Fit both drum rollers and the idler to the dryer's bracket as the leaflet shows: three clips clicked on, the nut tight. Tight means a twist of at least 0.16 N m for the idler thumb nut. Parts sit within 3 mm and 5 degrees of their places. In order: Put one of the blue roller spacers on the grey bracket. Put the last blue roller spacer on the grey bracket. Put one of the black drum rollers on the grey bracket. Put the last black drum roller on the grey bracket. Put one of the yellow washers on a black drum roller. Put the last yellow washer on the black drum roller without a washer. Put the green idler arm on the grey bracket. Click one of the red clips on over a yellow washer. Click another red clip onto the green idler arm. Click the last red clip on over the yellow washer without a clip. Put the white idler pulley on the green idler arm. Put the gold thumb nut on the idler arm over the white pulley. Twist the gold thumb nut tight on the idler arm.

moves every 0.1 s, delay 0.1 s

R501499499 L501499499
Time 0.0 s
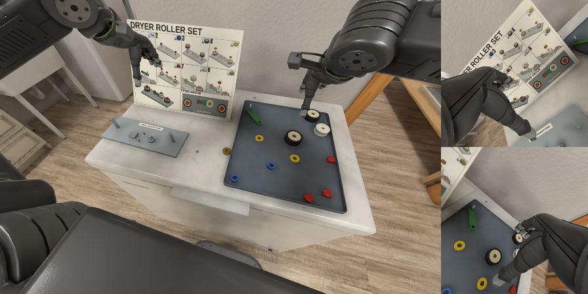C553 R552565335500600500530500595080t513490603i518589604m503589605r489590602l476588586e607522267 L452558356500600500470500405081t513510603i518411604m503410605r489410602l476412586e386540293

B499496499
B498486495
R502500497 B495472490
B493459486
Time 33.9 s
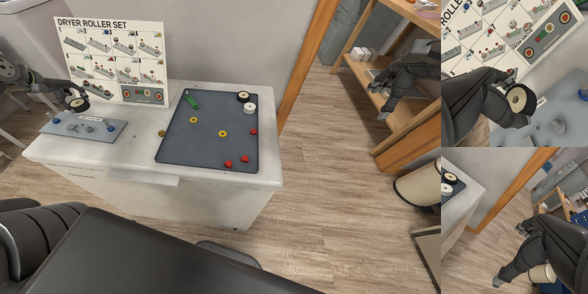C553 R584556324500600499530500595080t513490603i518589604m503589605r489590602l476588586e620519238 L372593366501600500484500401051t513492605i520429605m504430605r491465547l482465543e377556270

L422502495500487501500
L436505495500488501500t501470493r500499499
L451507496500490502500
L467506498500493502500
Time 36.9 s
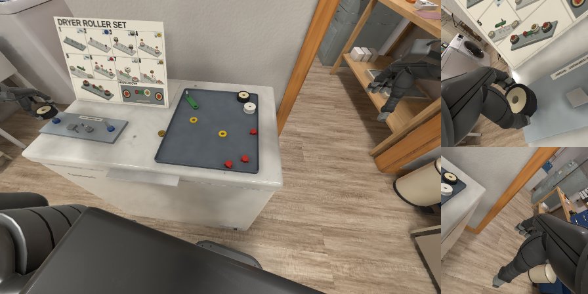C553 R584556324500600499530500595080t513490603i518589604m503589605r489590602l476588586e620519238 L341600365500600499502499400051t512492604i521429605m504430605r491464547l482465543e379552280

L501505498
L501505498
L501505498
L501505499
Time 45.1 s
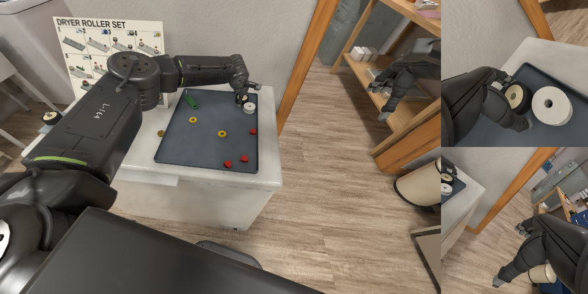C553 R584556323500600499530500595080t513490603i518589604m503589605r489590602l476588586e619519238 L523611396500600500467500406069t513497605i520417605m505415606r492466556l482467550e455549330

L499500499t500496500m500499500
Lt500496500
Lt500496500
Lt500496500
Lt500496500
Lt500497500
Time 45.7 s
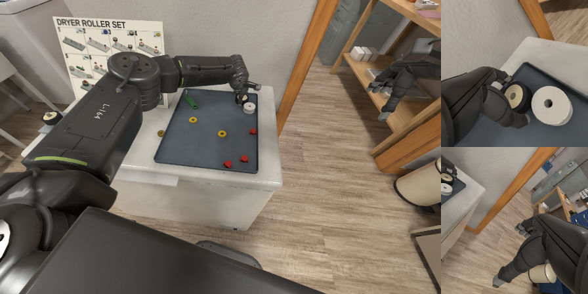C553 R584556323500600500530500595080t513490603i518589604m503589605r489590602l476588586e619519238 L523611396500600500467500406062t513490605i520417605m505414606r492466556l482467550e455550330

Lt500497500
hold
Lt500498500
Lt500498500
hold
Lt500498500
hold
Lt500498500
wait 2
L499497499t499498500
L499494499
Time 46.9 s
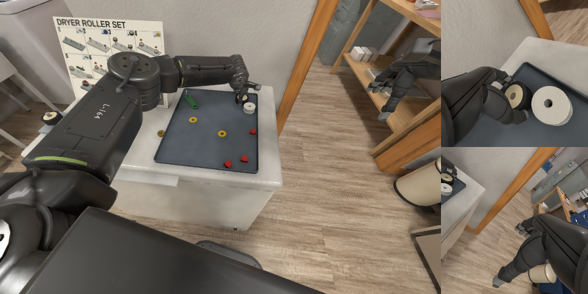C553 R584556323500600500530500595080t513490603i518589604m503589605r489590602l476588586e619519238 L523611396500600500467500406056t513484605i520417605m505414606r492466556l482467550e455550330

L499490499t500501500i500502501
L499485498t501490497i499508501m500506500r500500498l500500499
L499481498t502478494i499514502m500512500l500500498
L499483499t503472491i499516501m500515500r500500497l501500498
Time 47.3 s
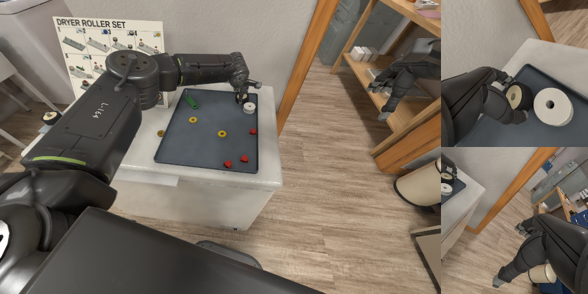C553 R584556323500600499530500595080t513490603i518589604m503589605r489590602l476588586e619519238 L523609396500600500467500406054t513483605i520418606m505416606r492467556l482467550e454549330

L499488499i499516501l501500498
Lt503472490i499518500m500515499r500500498l501500498
Lr500500498l500500498
Lr500500498l500500498
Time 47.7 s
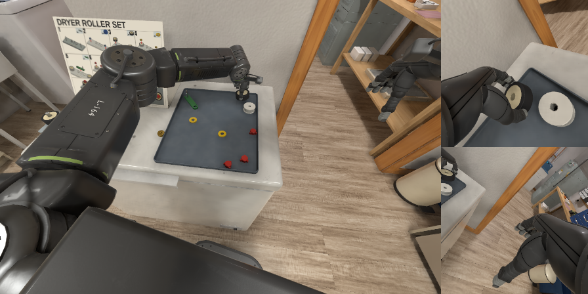C553 R584556323500600500530500595080t513490603i518589604m503589605r489590602l476588586e619519238 L523605396500600500466500406051t513481604i521419606m505418606r492467553l483467547e454547330

Lr500500498l500500498
L497498498
L490492495501500503500r500500498l500499498
L480486491502500505500
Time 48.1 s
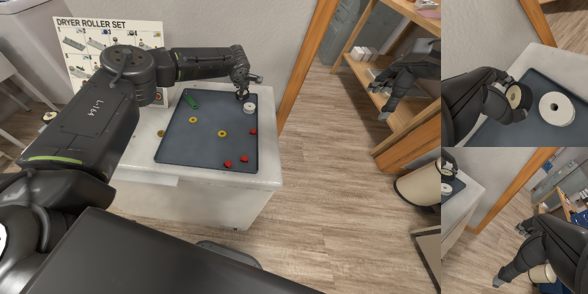C553 R584556323500600499530500595080t513490603i518589604m503589605r489590602l476588586e619519238 L522604396500600500467500406050t513481604i521420605m505418606r492467550l482467545e454547330

L464481486503500507500
L450480481503500508500i498517501r500499499l500499499e455478495
L434480477503500509500e442477490
L424480473502500508500e432479483
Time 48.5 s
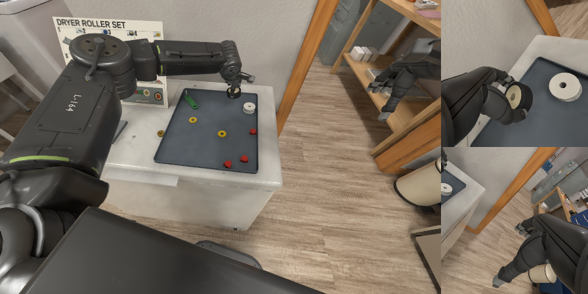C553 R584556323500600499530500595080t513490603i518589604m503589605r489590602l476588586e619519238 L511599391492600503467501406050t513481604i521419605m505418606r492466548l482466543e444542329

L417481470501500507500e426484476
L416481469t503472490r500499499l500499500e424490469
L415483468500500503500e424497462
L414485468e427504456
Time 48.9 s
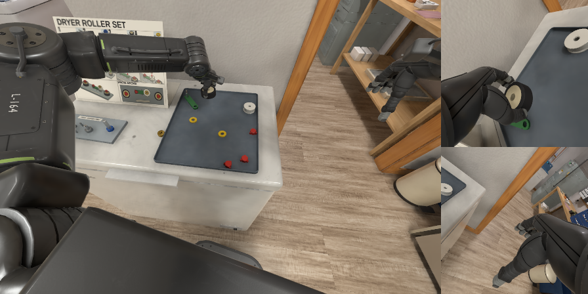C553 R584556323500600499530500595080t513490603i518589604m503589605r489590602l476588586e620519238 L485593383486599506466501406050t513481604i520419605m505418606r492465548l482465543e421535322

L413486468
L413487468r499499499
L412489467
L412491467
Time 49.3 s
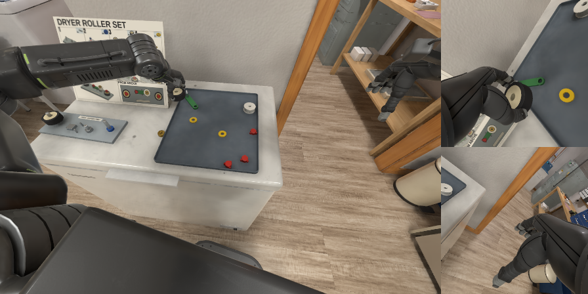C553 R584556323500600499530500595080t513490603i518589604m503589605r489590602l476588586e620519238 L457588373485599507466501406050t513481604i520419605m505418606r492465547l482465543e397538306

L411494468
L411497468
L411502468
L414505469e482539435
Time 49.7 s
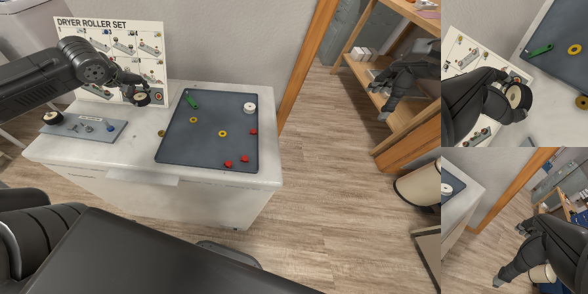C553 R584556324500600499530500595080t513490603i518589604m503589605r489590602l476588586e620519238 L429586363485599506466501406050t513481604i520420605m505418606r491464547l482465543e381549284

L422511471
L434515475
L451520481
L466519486
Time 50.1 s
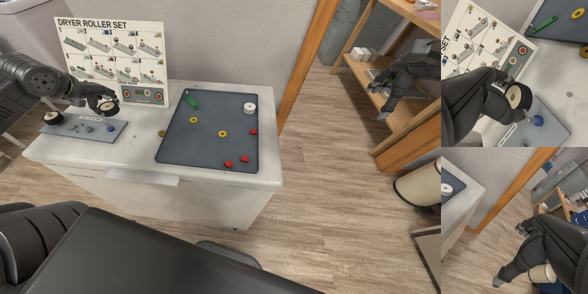C553 R584556324500600499530500595080t513490603i518589604m503589605r489590602l476588586e620519238 L404590355485599506466501406050t513481604i520420605m505418606r491464547l482465543e376561264

L481514491
hold
hold
hold
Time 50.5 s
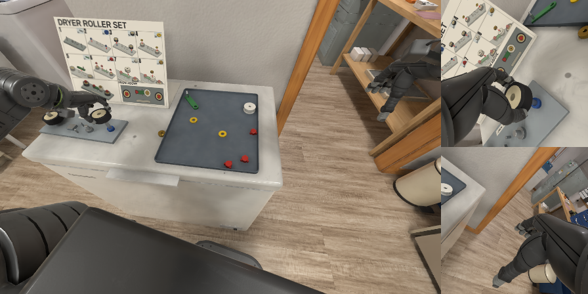C553 R584556324500600499530500595080t513490603i518589604m503589605r489590602l476588586e620519238 L398595352485599506466500406050t513481604i520420605m505418606r491464547l482465543e376564258

L500499499
hold
hold
hold
L502498499
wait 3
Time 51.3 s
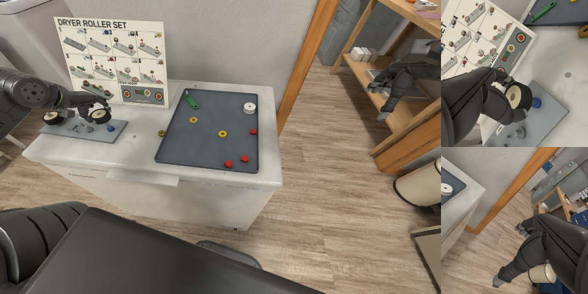C553 R584556324500600499530500595080t513490603i518589604m503589605r489590602l476588586e620519238 L398595352485599505467500406050t513481604i520420605m505418606r491464547l482465543e376564258

hold
L501500498
L501502498
L501504498
L501505499
L501506499
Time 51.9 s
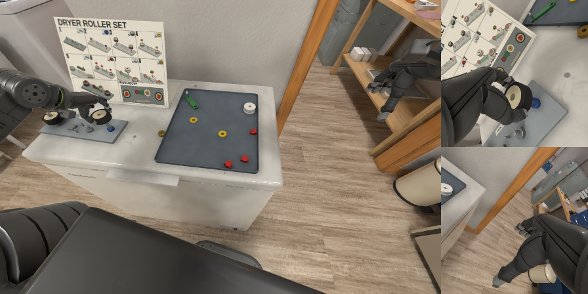C553 R584556324500600499530500595080t513490603i518589604m503589605r489590602l476588586e620519238 L398596352485599505466500406050t513481604i520420605m505418606r491464547l482465543e376564258

L500506499
L500506498t504472490i497516500
L500506498
L500506498
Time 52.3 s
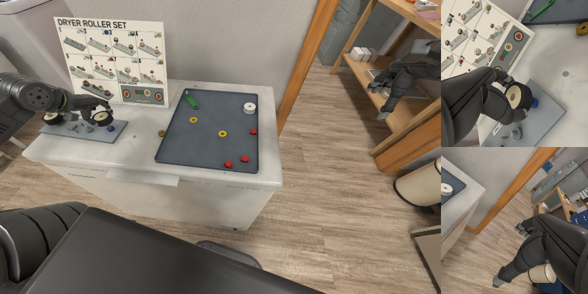C553 R584556324500600499530500595080t513490603i518589604m503589605r489590602l476588586e620519238 L398598352485599505466500406050t513481604i520420605m505418606r491464547l482465543e376564257

L500507498
L500508499e501505501
L501507498e501504501
L501506498t502473491i499517501
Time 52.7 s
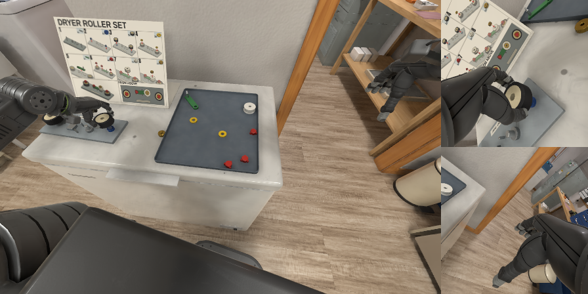C553 R584556324500600499530500595080t513490603i518589604m503589605r489590602l476588586e620519238 L398600352485599506466500406050t514481604i519419605m505418605r491464547l482465543e376564257

L501505498
L501506499
L501506499
L500506498
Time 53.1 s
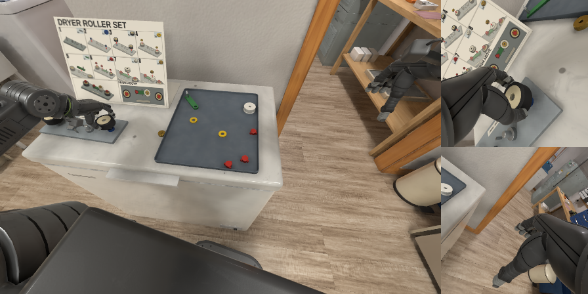C553 R584556324500600499530500595080t513490603i518589604m503589605r489590602l476588586e620519238 L398602352485599506467500406050t513481604i519419605m505418605r491464547l482465543e376565257

L500506498
L500506498
L501507498
L501507498
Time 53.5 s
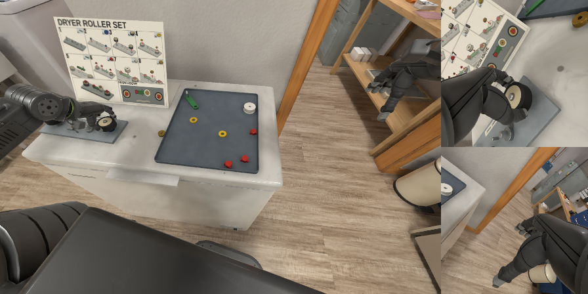C553 R584556324500600499530500595080t513490603i518589604m503589605r489590602l476588586e620519238 L398604352485599506466500406050t513481604i520419605m505418605r491464547l482465543e376565257

L501507499
L501505499
hold
hold
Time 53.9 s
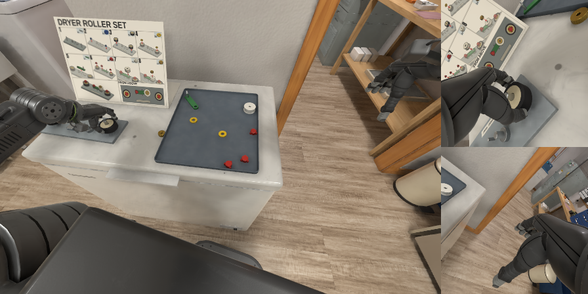C553 R584556324500600499530500595080t513490603i518589604m503589605r489590602l476588586e620519238 L398607352485599506467500406050t513481604i519419605m505418605r491464547l482465543e376565257

hold
L500501500t501481495i499511501m501510500
L501501501t500494499i500503500m500503500
L501500501t500501500i500499500m500499500
L500498501i500498500m500498500
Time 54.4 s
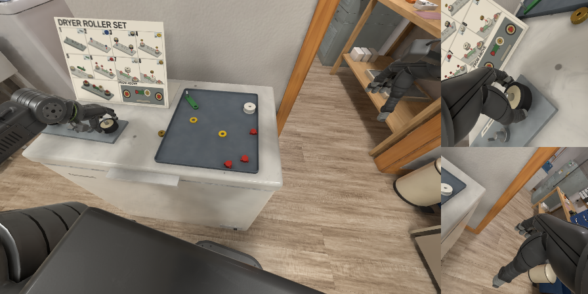C553 R584556324500600500530500595080t513490603i518589604m503589605r489590602l476588586e620519239 L398607353485599506467500406052t512482604i519419605m505418605r491464547l482465543e376565257

L500488500t501501500i500498500m500498500
L503479500499500499500t501501500i500497500m500497500
L518476503496500496500t500507500i500496500m500495500r500500501l500500501
L536481508491500492500t500520499i500495499r500501503l500502502
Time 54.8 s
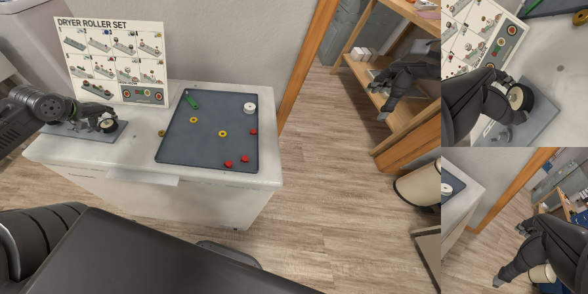C553 R584556324500600499530500595080t513490603i518589604m503589605r489590602l476588586e620519238 L399604353485599505467500406057t513485605i520416605m504415605r491464547l482465543e376564257

L555489513489500490500t500525498i500496499m501497500r500501506l501502505
L569496516488499491500r500500504l500501503
L577502516492499494500t500509499i500499500r500500502
L580505516r500500502l500500501
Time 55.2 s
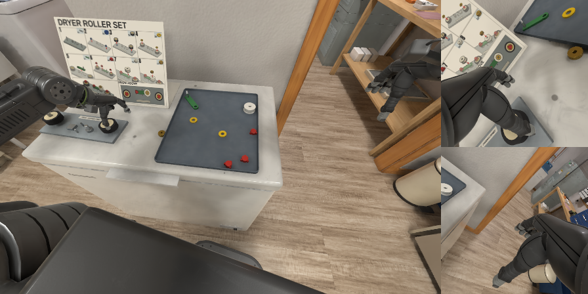C553 R584556324500600499530500595080t513490603i518589604m503589605r489590602l476588586e620519238 L413600356494600495467493406081t513508603i520410604m505411605r491465552l482466547e376558269

L581507516
L581509516e531471562
L581510517r500500502l500500501e538469563
L580510517e546472563
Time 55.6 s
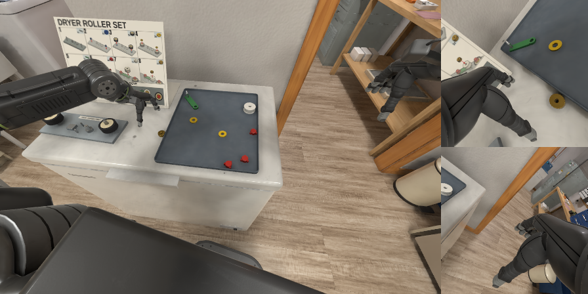C553 R584556324501600499530500595080t513490603i518589604m503589605r489590602l476588586e620519238 L439602362496599490467490406081t513511603i520411604m505411605r491465553l482466548e383548288

L573510515
L564510512r500501501l501500501
L551510509
L538508507
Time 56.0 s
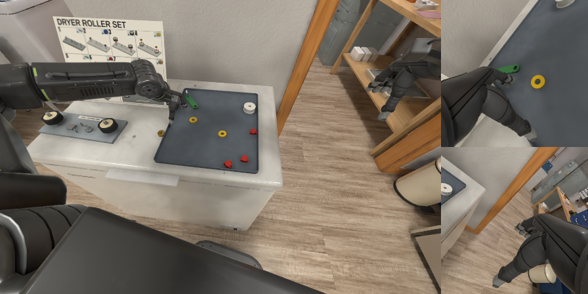C553 R584556324500600499530500595080t513490603i518589604m503589605r489590602l476588586e620519238 L463605367496599490467489406081t513511603i520411604m505411605r491466555l482466549e397540307

L523505504l500501501
L511502501500500499500
hold
hold
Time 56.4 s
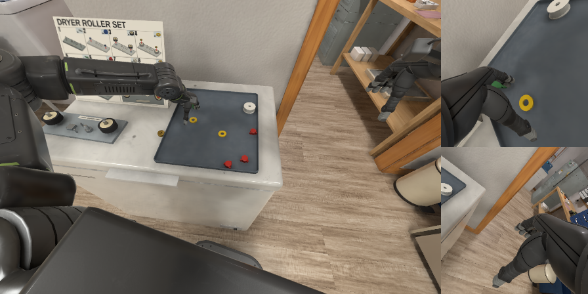C553 R584556323500600499530500595080t513490603i518589604m503589605r489590602l476588586e620519238 L472608369496599491467490406081t513511603i520411604m505411605r491466556l482467550e404540313

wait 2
Li499500500m499505500
Li497500500m499522496
Li495500500m499547477
Li495500500m500544462
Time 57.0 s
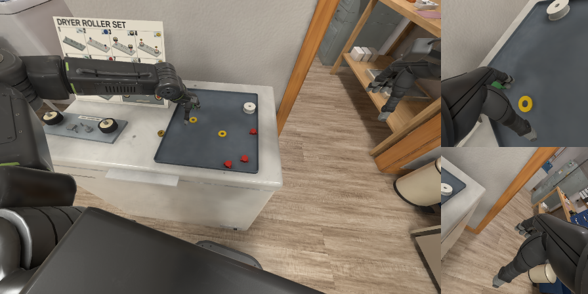C553 R584556323500600499530500595080t513490603i518589604m503589605r489590602l476588586e620519238 L473608369497599490467490406081t513511603i518411604m505419605r491466556l482467550e404540313

Li496500500m501525467
hold
Lm501502494
Lm500501495
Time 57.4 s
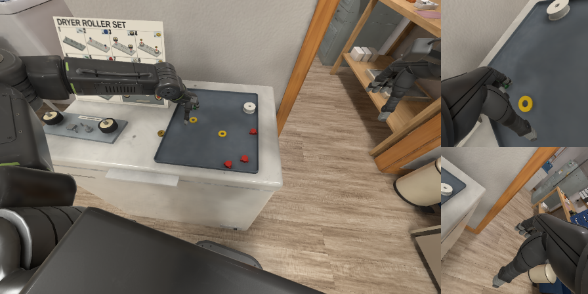C553 R584556323500600499530500595080t513490603i518589604m503589605r489590602l476588586e620519238 L473608369497599490467490406062t513511603i513411604m505463567r491466556l482467550e404540313

L500500499t500497501i500507502
L500503499t500492501i500513496
L500507499t500490498i500515490
L500510499t500489493i500512486
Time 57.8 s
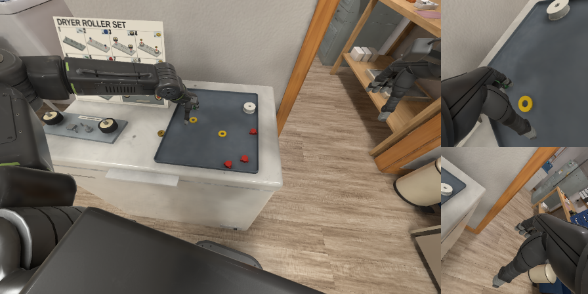C553 R584556323500600499530500595080t513490603i518589604m503589605r489590602l476588586e620519238 L473608369497599490467490406054t513508604i513419605m505464562r491466556l482467550e404540313

L499511499t500489488i501509491
L499511499t500489489i500503496
L500511499t500494493i500503499
L500510499t500496497
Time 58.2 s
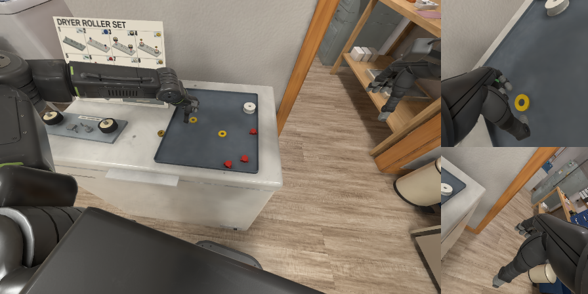C553 R584556323500600499530500595080t513490603i518589604m503589605r489590602l476588586e620519238 L473611369497599490467490406032t513492594i513433592m505464562r491466556l482467550e405541314

L500509499t500497499
L500507499t500496499i500501500
L500505499t500498500e503498502
hold
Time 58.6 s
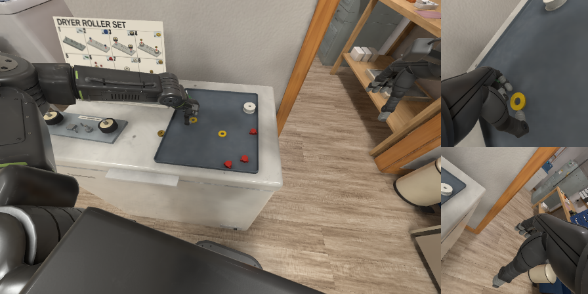C553 R584556323500600499530500595080t513490603i518589604m503589605r489590602l476588586e620519238 L473615369497599490467490406026t513487591i513435591m505464562r491466556l482467550e405542314

hold
hold
hold
Li500499501
hold
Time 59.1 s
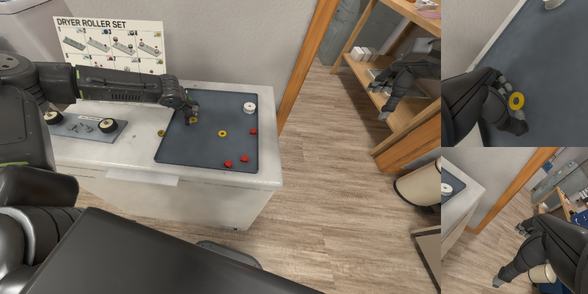C553 R584556323500600500530500595080t513490603i518589604m503589605r489590602l476588586e620519238 L473615369497600491467490406025t513486591i513435591m505464562r491466556l482467550e406542315

hold
L499501499
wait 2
Lt500495499i500505500
hold
Lt501496500
Li501505500
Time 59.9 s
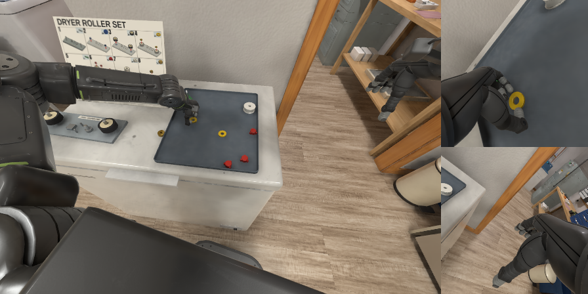C553 R584556323500600499530500595080t513490603i518589604m503589605r489590602l476588586e620519238 L473615369497600491467490406019t513482590i514439591m505464562r491466556l482467550e406542315

hold
Lt500498500i500504501
Lt500497500i500504501
Lt500501500i500504501
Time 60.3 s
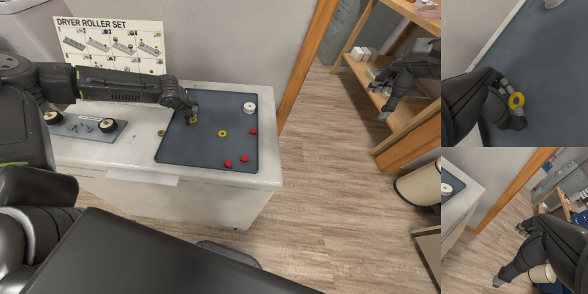C553 R584556323500600499530500595080t513490603i518589604m503589605r489590602l476588586e620519238 L473615369497600491467490406015t514481591i514443591m505464562r491466556l482467550e406542315

Lt500500499i500501499m500500499r500500499l501500499
Lt500499499m500500498r500500498
L500500499t500496499i500501499l500499498
Li500502500m500500498r500500498
